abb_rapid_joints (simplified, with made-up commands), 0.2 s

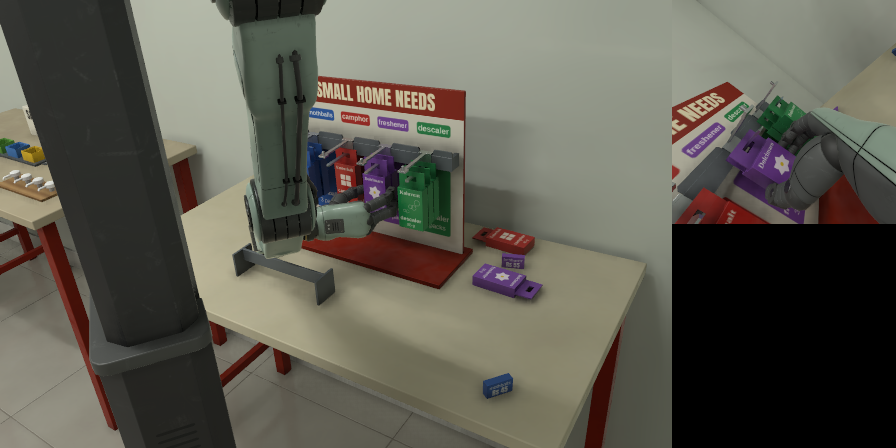R joints -85 21 40 89 88 29, 375 494 926, 82 57 0, 57 -82 -1, 57, tips 19 17 149, 31 92 150, 8 93 150, -13 51 68. Torso joints 753. Base. Camera -78 -659 1522, 26 84 -47, 94 -34 -9
MoveAbsJ [-85.4,21.3,40.4,88.9,87.7,28.7], v10, fine, tool0;
g_MoveTo 56.8;
Set_thumb [19.3,16.7,148.6];
Set_index [31.0,92.4,150.2];
Set_middle [8.3,92.8,149.9];
Set_ring [-13.5,51.4,67.9];
Set_torso [752.5];
Set_base [0.0,0.0,0.0];

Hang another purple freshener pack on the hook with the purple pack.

g_MoveTo 67.6;
Set_thumb [19.3,10.7,148.6];
Set_index [31.0,99.4,150.2];
Set_middle [8.3,98.8,149.9];
Set_ring [-13.5,49.4,72.9];
Set_base [0.1,0.0,0.0];
